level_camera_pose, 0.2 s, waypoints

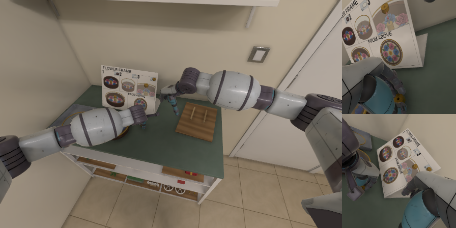R -13 543 556, 0 100 1, -65 0 76, 85, tips 21 -14 152, 22 128 153, 8 54 93. L -185 697 544, 0 100 0, 39 0 -92, 16, tips 22 -40 153, 34 -76 154, 9 -78 154. Base. Head -9 48. Camera 732, 0 74 67, 100 0 0
R497636389500600501435500576085t500500500i500500500m500500500 L454674386500600500539500408016t500500500i500500500m500500500 B500500500 E500500

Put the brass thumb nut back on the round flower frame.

Rt501500500i500502500 L453667386500600500539500408001t500483495i498507498m500510496
